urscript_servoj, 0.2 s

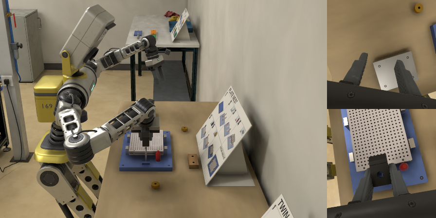R joints 71 74 -61 122 -67 78 -43, 352 -201 135, 0 53 -85, 100 0 0, 28. L joints 75 74 -47 114 -86 98 11, 415 317 200, 30 -17 -94, -48 -88 0, 50. Torso joints 381. Base. Camera 393 -1592 869, 2 92 -40, 100 -2 1
servoj([1.2454, 1.2943, -1.0693, 2.1373, -1.1692, 1.3620, -0.7438]) # right
rq_move(191) # right
servoj([1.3009, 1.2863, -0.8208, 1.9932, -1.4974, 1.7072, 0.1894]) # left
rq_move(140) # left
set_torso([0.381])
set_base([0.000, 0.000, 0.0000])

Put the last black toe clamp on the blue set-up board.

servoj([1.2440, 1.2960, -1.0694, 2.1356, -1.1690, 1.3611, -0.7470]) # right
rq_move(255) # right
set_base([0.000, 0.000, -0.0002])
